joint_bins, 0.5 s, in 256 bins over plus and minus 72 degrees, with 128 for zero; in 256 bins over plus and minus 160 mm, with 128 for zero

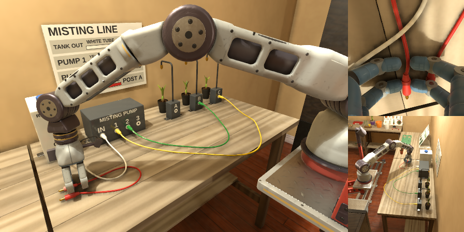R joints -48 66 57 9 61 -128, 753 566 1, -13 5 -99, -98 14 14, 10, tips 18 -13 130, 18 13 130, -18 13 131, -18 -13 131. Torso joints 380. Base. Camera 205 622 443, 72 -56 -42, -62 -78 -2

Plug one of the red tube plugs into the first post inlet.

128 128 128 128 128 128 0 128 132 128 128 123 128 128 130 127 128 126 127 128 128 128 128
